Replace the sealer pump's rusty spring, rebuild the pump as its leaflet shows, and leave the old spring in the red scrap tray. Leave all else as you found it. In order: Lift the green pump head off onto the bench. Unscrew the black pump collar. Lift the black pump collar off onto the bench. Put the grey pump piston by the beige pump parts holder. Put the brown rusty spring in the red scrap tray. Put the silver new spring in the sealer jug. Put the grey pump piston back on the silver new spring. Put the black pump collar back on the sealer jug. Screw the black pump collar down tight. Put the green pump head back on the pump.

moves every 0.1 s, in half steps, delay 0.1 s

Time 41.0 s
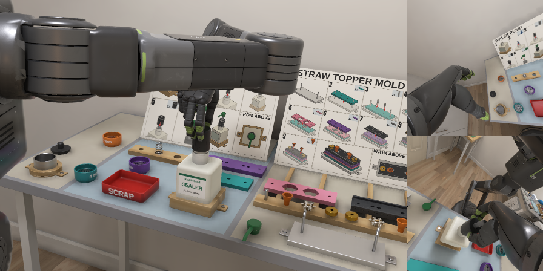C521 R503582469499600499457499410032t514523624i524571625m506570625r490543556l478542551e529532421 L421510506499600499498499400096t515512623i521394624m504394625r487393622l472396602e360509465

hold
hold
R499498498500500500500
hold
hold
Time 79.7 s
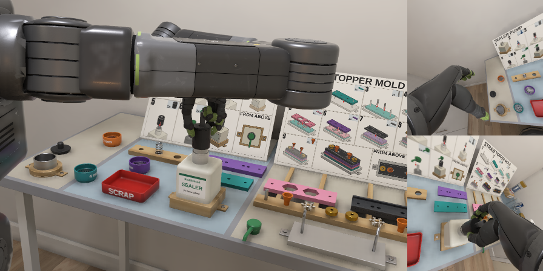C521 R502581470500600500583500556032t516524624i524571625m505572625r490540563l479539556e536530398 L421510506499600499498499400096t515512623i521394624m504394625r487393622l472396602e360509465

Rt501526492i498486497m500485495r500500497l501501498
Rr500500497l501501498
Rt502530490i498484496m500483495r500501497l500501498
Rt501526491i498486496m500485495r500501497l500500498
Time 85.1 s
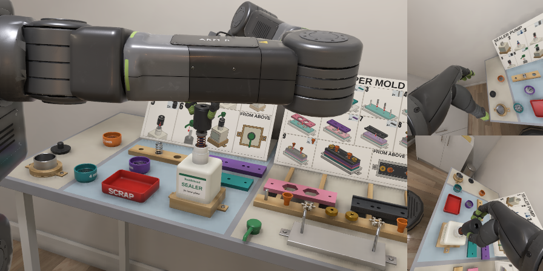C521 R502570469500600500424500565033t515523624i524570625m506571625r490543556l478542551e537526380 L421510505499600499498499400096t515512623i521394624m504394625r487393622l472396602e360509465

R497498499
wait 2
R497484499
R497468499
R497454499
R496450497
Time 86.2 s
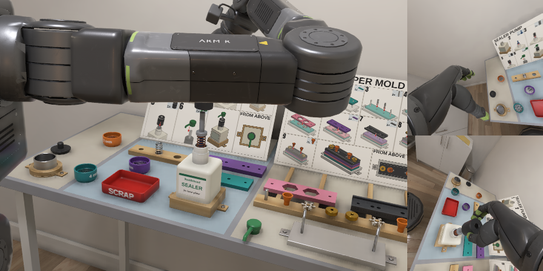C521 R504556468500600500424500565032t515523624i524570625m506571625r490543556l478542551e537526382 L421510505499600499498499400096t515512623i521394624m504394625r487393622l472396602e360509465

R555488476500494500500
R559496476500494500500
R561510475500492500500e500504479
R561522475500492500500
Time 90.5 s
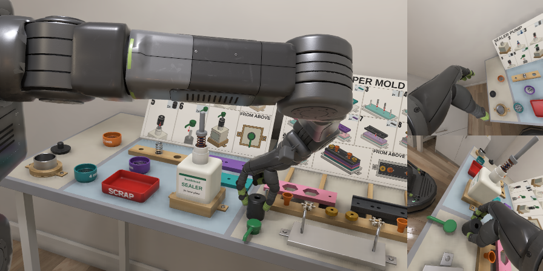C521 R535618456500600499416501554032t515523624i523570625m506571625r490543556l478542551e537529384 L421510505499600499498499400096t515512623i521394624m504394625r487393622l472396602e360509465

hold
R497498499
hold
Rt502528492i498487497m500485495
Rt501513497i499494499m500493498
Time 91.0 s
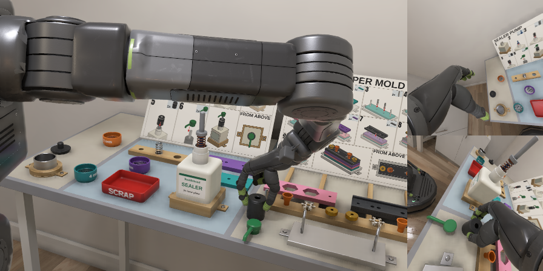C521 R535618456500600499416501554032t515523624i524570625m506571625r490543556l478542551e537529384 L421510505499600499498499400096t515512623i521394624m504394625r487393622l472396602e360509465

Rt500500499i500501500m499500500
Rt500499500m500501500
Rt500499500i500502500m500502500
Rt500499500i500502500m501502500
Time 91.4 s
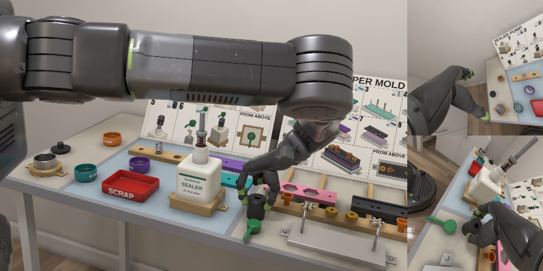C521 R535618456500600499416501554038t515520624i524572625m506574625r490543556l478542551e537529384 L421510505499600499498499400096t515512623i521394624m504394625r487393622l472396602e360509465

Rt500497500i500504500m500504500
Rt500491500i500509500m500508500r500498504l500500503
Rt500491500m500508500l500499503
Rt500494500i500506500m500505500r500498507l501498505
Rt500498500i500502500l500499503
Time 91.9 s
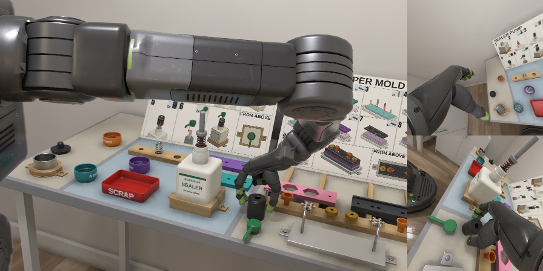C521 R535618456500600499416501554054t515512624i524581625m506582626r490541559l478541554e537529384 L421510505499600499498499400096t515512623i521394624m504394625r487393622l472396602e360509465

Rr500500504
Rr500500502l500500502
Rr500500502
Rl501499503
hold
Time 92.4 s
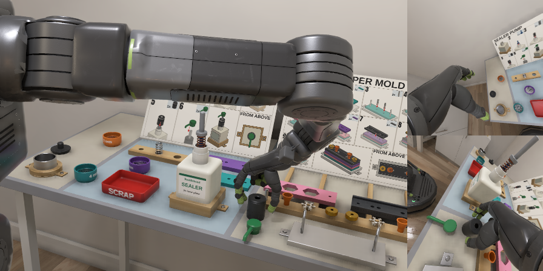C521 R535618456500600499416501554056t515511624i524582625m506583626r490540565l479539559e537529384 L421510505499600499498499400096t515512623i521394624m504394625r487393622l472396602e360509465

Rr500500501
hold
R499492498
R499480498
R497466499503500501500
R496460500
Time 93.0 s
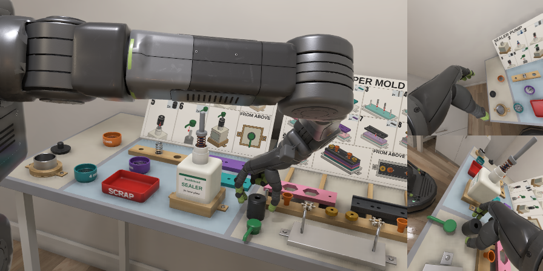C521 R536616456500600499416501554056t515511624i524582625m506583626r490540566l479539559e537528382 L421510505499600499498499400096t515512623i521394624m504394625r487393622l472396602e360509465

R497458499
R499460498
R499464498500502500500
R499478498
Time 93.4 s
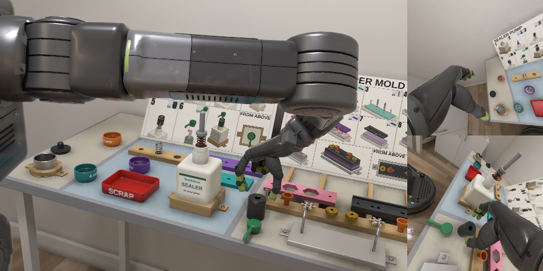C521 R535608456500600501416500554056t515511624i524582625m506583626r490540566l479539559e537527379 L421510505499600499498499400096t515512623i521394624m504394625r487393622l472396602e360509465

R497490499
hold
hold
R497474499t500501500m500499500
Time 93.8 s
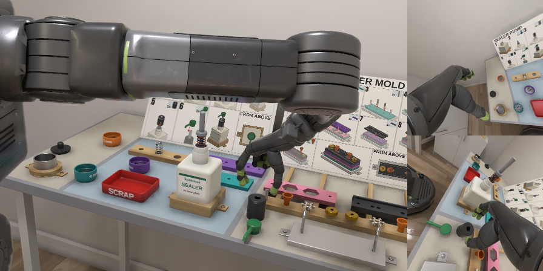C521 R535606456500600501416500555056t515511624i524582625m506583626r490540566l479539559e537527378 L421510505499600499498499400096t515512623i521394624m504394625r487393622l472396602e360509465

R497450499500502500500
R500432500500504500500t500505500i500497500m500497499r500500499
R500426500500506500500t500502500i500498500m500498500r499500500
R500420500500506500500t500505500i500497500m500497500
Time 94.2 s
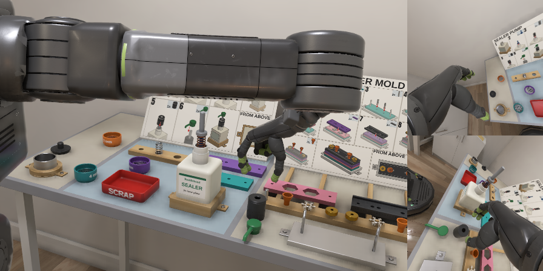C521 R536595456500600501417500556051t515514624i524580625m506580625r490540566l479539559e536525374 L421510505499600499498499400096t515512623i521394624m504394625r487393622l472396602e360509465

R498414501500508500500t500511498i499494499m500494499r500500497l500500498
R492406502498512501500t500502500i500499500m500499500r501500500l500501500
R484400504498514501500t500508499i500495500m500495499r500500499l500500499
R467398511500518500500t500498501i500499501m500499501r500500502l500500501
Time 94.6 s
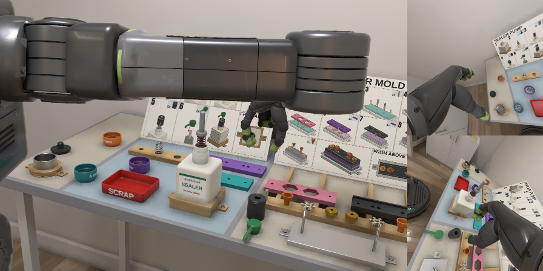C521 R535577456500600500422500563041t515520624i524576625m506576625r490540565l479539559e536523370 L421510505499600499498499400096t515512623i521394624m504394625r487393622l472396602e360509465

R454406515500520500500t500505500i500497500m500497500r500500501
R441432522500522500500t500498501e500504500
R434460526500520500500t500504499i500496499m500497499
R424480531500518500500t501511498i499493499m500494499r500500497l500500498
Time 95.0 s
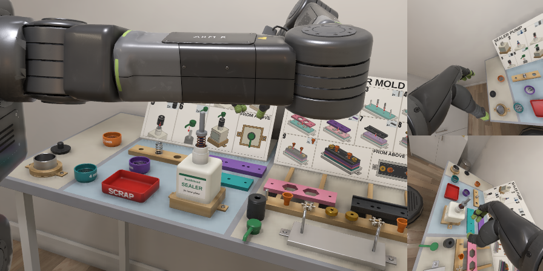C521 R524563460500600500432500573035t515522624i524573625m506573625r490540566l479539559e535523369 L421510505499600499498499400096t515512623i521394624m504394625r487393622l472396602e360509465

R418488534500516500500t500501500i500501500m500501500r499500500l500500501
R417492532500514500500t500503500i500499500m500499500r499500500l501500500
R425498530500514500500t499494501i501502501m500501501r500500502l500500501
R436510525501512502500
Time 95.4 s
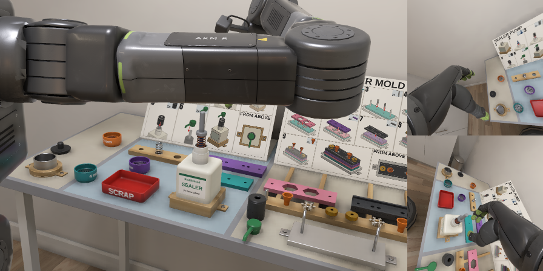C521 R509562467501600500440501580029t515527624i524571625m506571625r490540565l479539559e536524374 L421510505499600499498499400096t515512623i521394624m504394625r487393622l472396602e360509465

R450520517501512502500
R472518508
hold
hold
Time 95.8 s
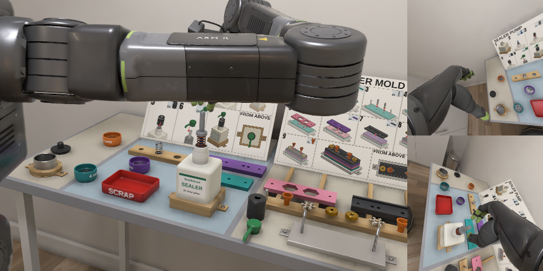C521 R503565469500600500444500583033t515523624i524572626m506571625r490540566l478539559e536524376 L421510505499600499498499400096t515512623i521394624m504394625r487393622l472396602e360509465

hold
R497508499i500499500m500499500
R497520499t500501500i500498500m500498500
R496528497t500505499i499497499r500500499
R496528497t500502500i500498500m500498500r500500499
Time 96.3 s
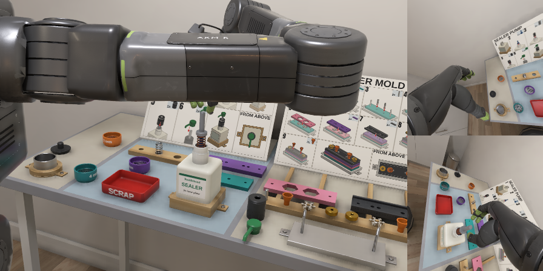C521 R503568469500600500444500583032t515523624i524570626m506570625r490540566l478539559e536524376 L421510505499600499498499400096t515512623i521394624m504394625r487393622l472396602e360509465

R497526499t500504499i500497499m500498499
R499524498t501511498i499493499m500494498r500500498l501500498
R499514498t500501500i500499500m500499500r500500501l501500500
Rt501505500i500497500m500497500r500500499l500500499
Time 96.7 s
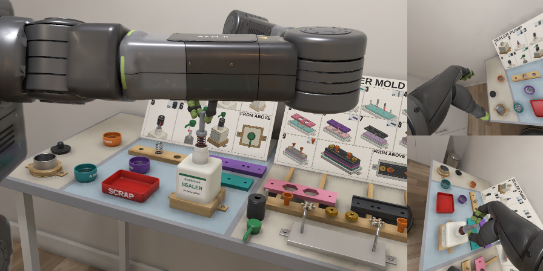C521 R503574469500600500444500583018t515532623i523565624m506566624r490540565l479539558e536524375 L421510505499600499498499400096t515512623i521394624m504394625r487393622l472396602e360509465

Rt499493502i501504501m500503502r500500501l500500501
Rm500502501r500500501
R497498499
Rt500505500i500495500m500495500
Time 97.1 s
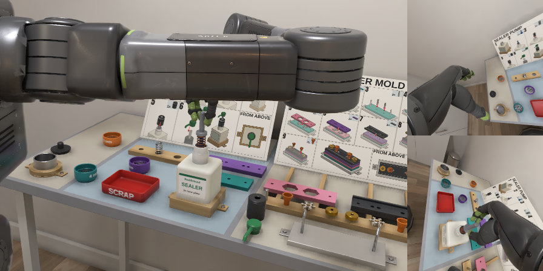C521 R503574469500600500444500583026t515526624i524568625m506568625r490540566l479539559e536524375 L421510505499600499498499400096t515512623i521394624m504394625r487393622l472396602e360509465

hold
Rt500506500i500494500m500494500
Rt500505500i500494500m500494500
Rt500504500i500494500m500494500
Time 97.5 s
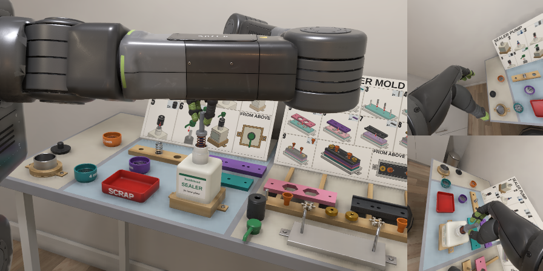C521 R503574469500600500444500583014t515532625i524562626m506562626r490540566l479539559e536524375 L421510505499600499498499400096t515512623i521394624m504394625r487393622l472396602e360509465

Rt500505500i500494500m500494500
Rt500505500i500494500m500494500
Rt500500499i500494500m500499500
Rt500504498i499498499m500498498
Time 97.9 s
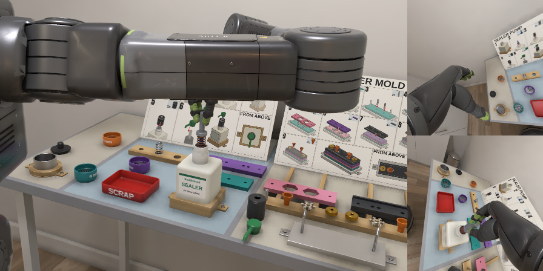C521 R503574469500600500444500583005t515536625i525555626m506556626r490540566l479539559e536524375 L421510505499600499498499400096t515512623i521394624m504394625r487393622l472396602e360509465

Rt501511497i498497498m500495497r500500498l500500498
Rt502513497r500500497
Ri499496498r500500497l501500497
Rt501510497i499495498r500500497
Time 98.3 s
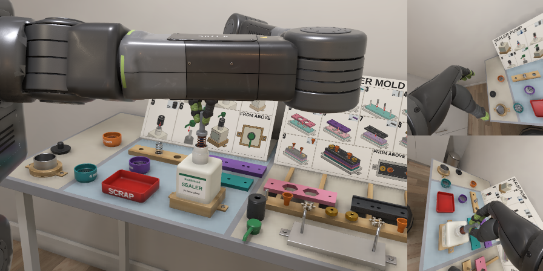C521 R503574469500600500444500583003t515537624i524556626m507556626r490540564l479539558e536524375 L421510505499600499498499400096t515512623i521394624m504394625r487393622l472396602e360509465

Ri499494498m499494497r500500497l501501498
Rr500500497l500500498
hold
Rr500501497l500500498
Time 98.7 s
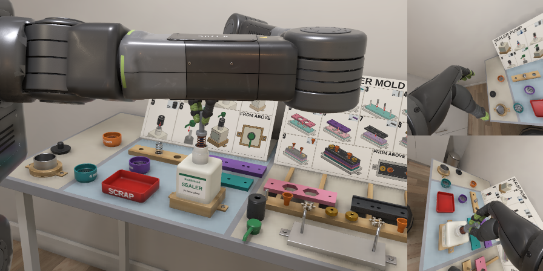C521 R503574469500600500444500583003t515537624i524555626m506556625r490540560l479540555e536524375 L421510505499600499498499400096t515512623i521394624m504394625r487393622l472396602e360509465

hold
Rr500501498l500501498
R497492499
R497488499t500509497r499501498l500501499
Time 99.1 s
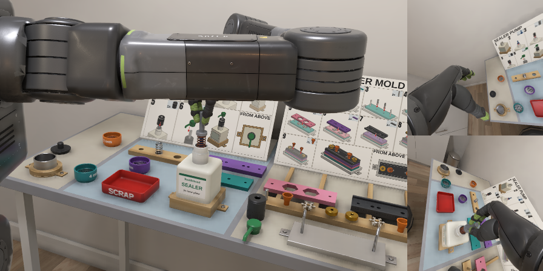C521 R503574469500600500444500583003t515537624i524555626m506556625r490541558l479540552e536524375 L421510505499600499498499400096t515512623i521394624m504394625r487393622l472396602e360509465

R497484499
R497486499
R497486499m500495498r500502499l500501499
R497486499
